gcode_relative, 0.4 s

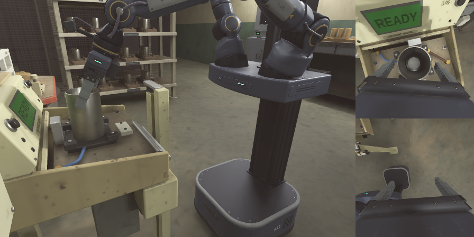R 400 -385 1149, 0 0 -100, 0 -100 0, 110. L 763 107 909, 45 -14 -88, -31 -95 0, 110. Camera 811 698 1074, -44 -81 -38, -88 47 1

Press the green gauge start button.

T2 G91 G1 X-20.5 Y6.9 Z40.9
